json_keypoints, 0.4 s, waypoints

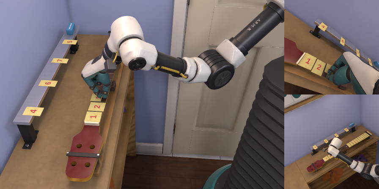R 595 -335 59, -7 5 -100, 75 -66 -8, 0, tips 15 35 125, 17 49 125, 6 45 63, -10 42 56, -21 42 51. Base. Camera 800 279 617, -37 -65 -66, -87 50 0
{"arm": {"points": [603.5, -340.6, 178.9, 587.3, -328.6, 60.2, 602.2, -341.8, 58.5], "thumb": [14.8, 35.0, 125.2], "index": [17.1, 49.1, 124.9], "middle": [6.5, 45.0, 63.1], "ring": [-9.7, 42.4, 56.4], "little": [-21.3, 42.4, 50.8]}, "base": [0.0, 0.0, 0.000]}

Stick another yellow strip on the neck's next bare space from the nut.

{"arm": {"points": [603.3, -340.5, 177.1, 583.0, -324.9, 58.9, 606.2, -345.4, 56.3], "thumb": [14.3, 19.8, 127.3], "index": [16.5, 52.7, 125.6], "middle": [6.5, 45.1, 63.1], "ring": [-9.7, 42.5, 56.3], "little": [-21.0, 42.6, 50.9]}, "base": [0.1, -0.1, 0.000]}
